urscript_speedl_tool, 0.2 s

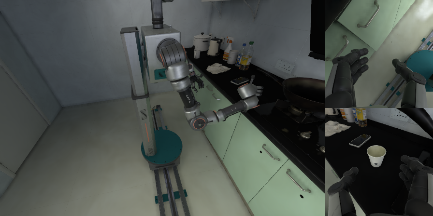R 596 525 844, 58 41 70, 80 -13 -59, 102, tips 0 -60 145, 23 59 146, 0 59 146, -23 59 146. L 315 677 1159, 43 87 -26, -70 13 -70, 57, tips 0 42 145, 23 -33 147, 0 -33 147, -23 -33 147. Base. Camera 1422, -4 61 79, 100 6 0

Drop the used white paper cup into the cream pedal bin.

speedl(in_tool([-0.008, -0.005, 0.078, 0.00, 0.00, 0.00]), a=5) # right
rq_move(69) # right
set_thumb([0.000, 0.027, 0.000]) # right
set_index([0.000, -0.024, 0.001]) # right
set_middle([0.000, -0.024, 0.001]) # right
set_ring([0.000, -0.024, 0.001]) # right
speedl(in_tool([0.000, 0.000, 0.000, 0.00, 0.00, 0.00]), a=5) # left
rq_move(158) # left
set_thumb([0.000, -0.014, 0.000]) # left
set_index([0.000, 0.014, 0.000]) # left
set_middle([0.000, 0.014, 0.000]) # left
set_ring([0.000, 0.014, 0.000]) # left
set_base([0.000, 0.000, 0.00])
